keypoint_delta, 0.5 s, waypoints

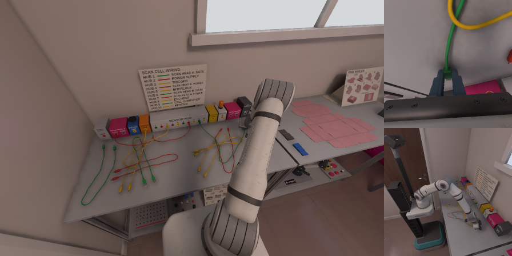R 386 702 719, 12 84 54, -97 0 22, 14. Base. Camera 727, 0 70 72, 100 0 0

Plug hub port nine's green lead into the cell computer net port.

R545452544454498514480498498
